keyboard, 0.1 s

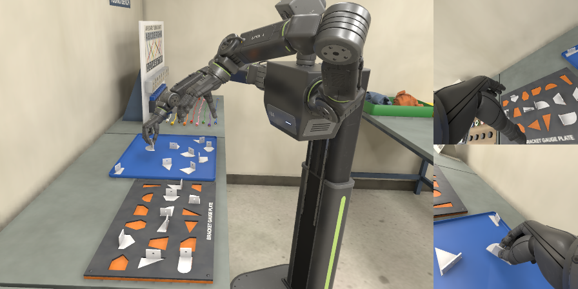R -256 486 1297, 9 96 -25, -90 -3 -44, 0, tips 12 35 104, 19 46 105, 5 45 105, -8 34 48, -18 34 44. L -44 247 878, 0 100 0, 94 0 33, 81, tips 13 10 103, 18 -89 104, 3 -90 105, -11 -90 102, -24 -88 86. Base. Camera 571, 1 35 94, 100 -4 0

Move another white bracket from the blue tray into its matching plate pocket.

R> d3 s23 k1 e2 ring -1 1 -1
